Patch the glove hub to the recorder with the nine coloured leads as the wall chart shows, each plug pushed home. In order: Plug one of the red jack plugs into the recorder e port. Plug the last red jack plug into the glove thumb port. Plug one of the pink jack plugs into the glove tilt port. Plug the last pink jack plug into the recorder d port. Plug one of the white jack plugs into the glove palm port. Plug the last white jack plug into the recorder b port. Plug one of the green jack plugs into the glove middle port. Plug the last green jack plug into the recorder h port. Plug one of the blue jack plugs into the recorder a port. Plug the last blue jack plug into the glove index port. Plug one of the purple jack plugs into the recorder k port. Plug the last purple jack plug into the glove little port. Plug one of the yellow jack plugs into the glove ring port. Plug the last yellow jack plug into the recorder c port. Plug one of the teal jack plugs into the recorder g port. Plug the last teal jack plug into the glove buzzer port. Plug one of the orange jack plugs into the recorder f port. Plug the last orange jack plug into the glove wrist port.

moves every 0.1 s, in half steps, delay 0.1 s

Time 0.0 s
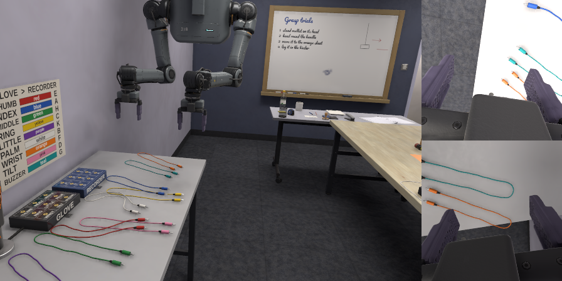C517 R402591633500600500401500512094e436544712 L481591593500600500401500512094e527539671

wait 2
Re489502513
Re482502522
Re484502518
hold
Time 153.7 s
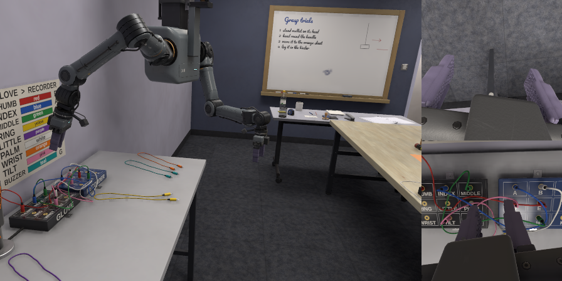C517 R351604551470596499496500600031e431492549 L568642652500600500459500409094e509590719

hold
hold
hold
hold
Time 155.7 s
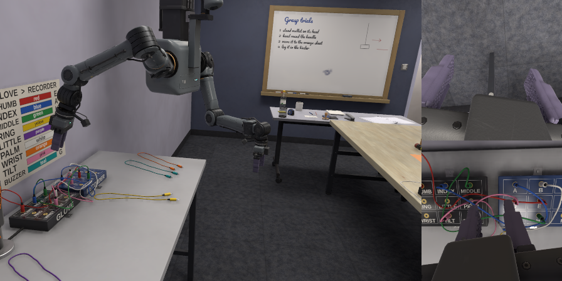C517 R352604551470595498496500600031e437501550 L569657652500600500459500409094e509604719

Re513528504 L500540500e500540500
Re513526504 L500540500e500540500
Re511526506 L500542500e500540500
Re511528506 L500544500e500540500
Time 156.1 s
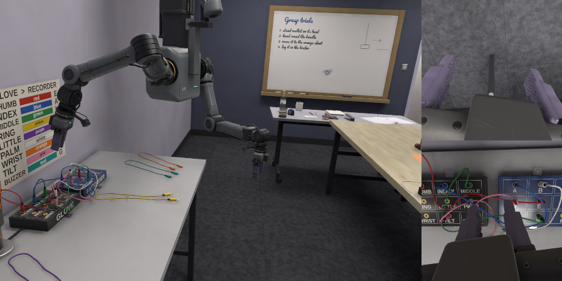C517 R352604551470595499496500600031e440507551 L569666652500600500459500409094e509613719

Re511528506 L500546500e500540500
Re509528505 L500546500e500540500
Re509528505 L500542500e500540500
Re509528505 L500540500e500540500
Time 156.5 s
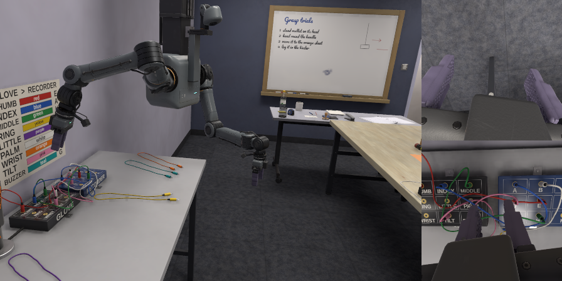C517 R352604551470595499496500600031e443513552 L569676652500600500459500409094e509622719

Re509528505 L500540500e500540500
Re506528506 L500540500e500540500
Re506528506 L500540500e500540500
Re506528506 L500542500e500540500
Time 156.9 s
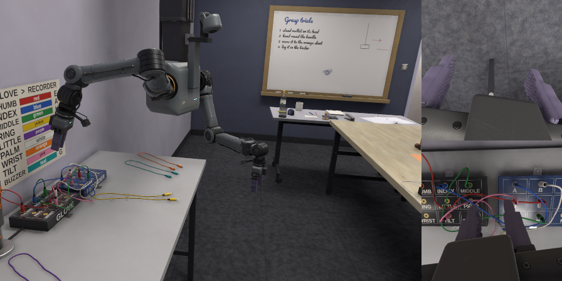C517 R352604551470595499496500600031e444519553 L569684652500600500459500409094e509630719

Re504526506 L500540500e500540500
Re504526506 L500538500e500540500
Re504526508 L500536500e500540500
Re504526508 L500534500e500540500
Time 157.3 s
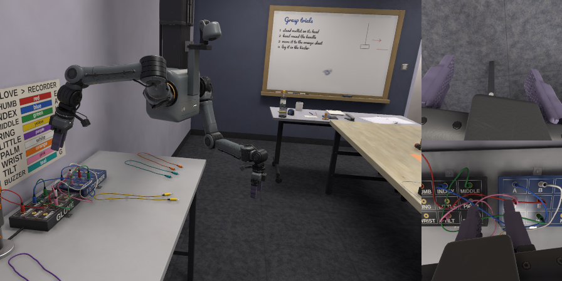C517 R352604551470595498496500600031e446525554 L569694652500600500459500409094e509639719

Re502526507 L500532500e500540500
Re502526507 L500530500e500538500
Re503520505 L500526500e500532500
Re501516504 L500524500e500524500
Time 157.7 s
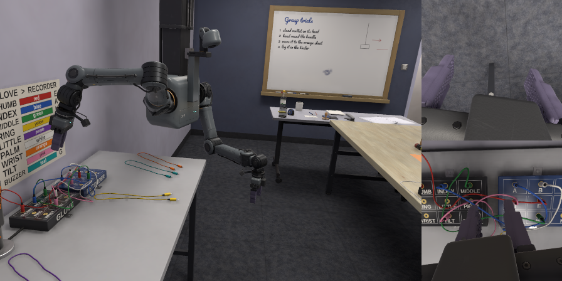C517 R352604551470595498496500600031e446531556 L569701652500600500459500409094e509648719

R500502500e501512504 L500520500e500520500
Re501512504 L500518500e500518500
L500514500e500514500
L500512500e500510500
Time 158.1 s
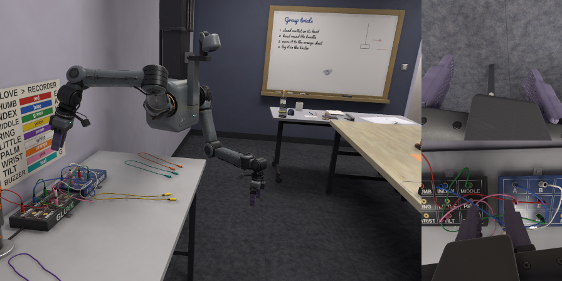C517 R352604551470595499496500600031e447534557 L569705652500600500459500409094e509653719

L500508500e500506500
hold
L500502500
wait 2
R501502498
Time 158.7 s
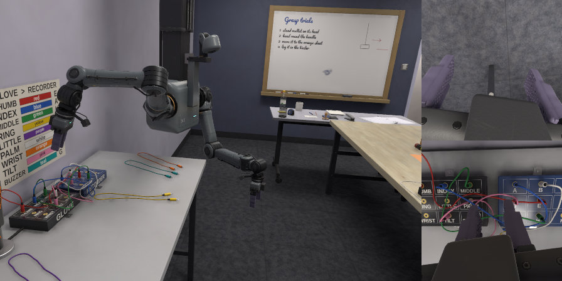C517 R352604551470596499496500600031e447535557 L569707652500600500459500409094e509655719

R506504487500506494500
R516506472500512487500
R526512447500518481500
R535520427499524477503
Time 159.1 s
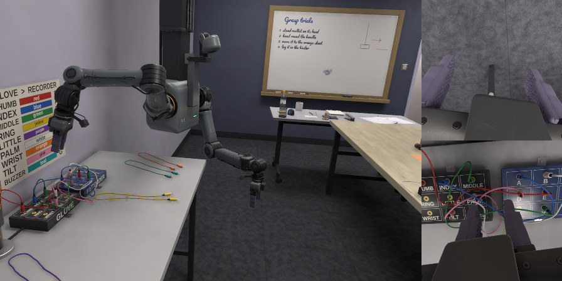C517 R353605548475597500500500600031e445533558 L569707652500600500459500409094e509655719

R541522415497526476500
R543522409496526475504
R543522409494526475500
R543524409492526474503
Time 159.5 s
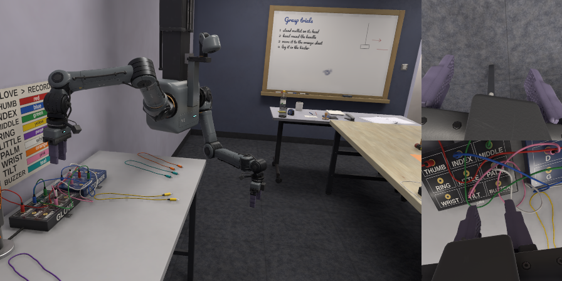C517 R362610530493600502519500598034e434528561 L569707652500600500459500409094e509655719

R544524407490526473500
R544524407489526475500
R544524407489526475500
R542524404487526477500e441540493
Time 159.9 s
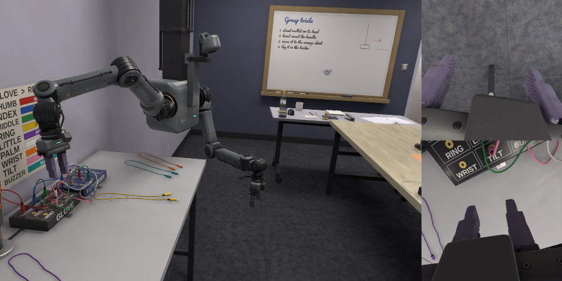C517 R373615507514599494541500591037e418529563 L569707652500600500459500409094e509655719

R540526404484526478500e457562477
R540528406484526478500e467574472
R542528406484526478500e473576474
R540528406482526477500e477574480
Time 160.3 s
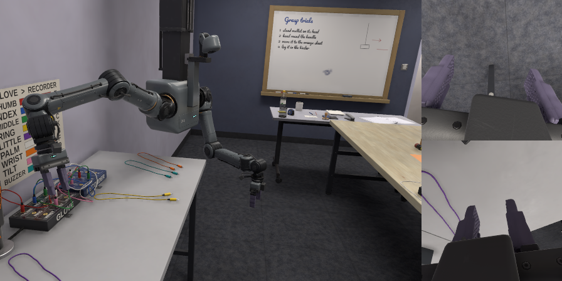C517 R382621486528594480558500581037e407541559 L569707652500600500459500409094e509655719

R538528405480526479500e482568484
R536530404479528480500e486562485
R536532404480528483500e492558487
R536532404478526482500e500564487
